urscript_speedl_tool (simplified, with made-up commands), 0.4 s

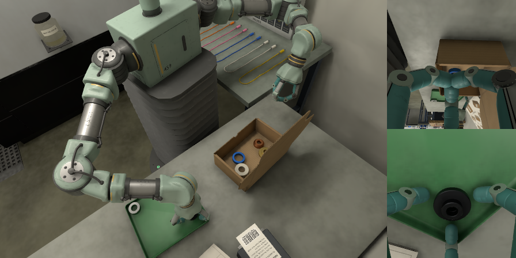R -107 855 249, 0 100 0, 80 0 60, 60, tips 0 -38 140, 33 19 140, -33 19 140. L 254 719 640, -34 88 -33, 92 23 -33, 0, tips 0 7 132, 6 -3 133, -5 -3 133. Base. Camera 869, -9 80 59, 99 12 0

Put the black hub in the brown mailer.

right: speedl(in_tool([-0.001, -0.001, 0.014, 0.00, 0.00, 0.00]), a=5)
right: rq_move(155)
right: set_thumb([0.000, 0.005, -0.003])
right: set_index([-0.010, -0.005, -0.012])
right: set_middle([0.010, -0.004, -0.013])
left: speedl(in_tool([0.001, 0.000, 0.000, 0.00, 0.00, 0.00]), a=5)
left: rq_move(255)
left: set_thumb([0.000, 0.000, 0.000])
left: set_index([0.000, 0.000, 0.000])
left: set_middle([0.000, 0.000, 0.000])
set_base([0.000, 0.000, 0.000])
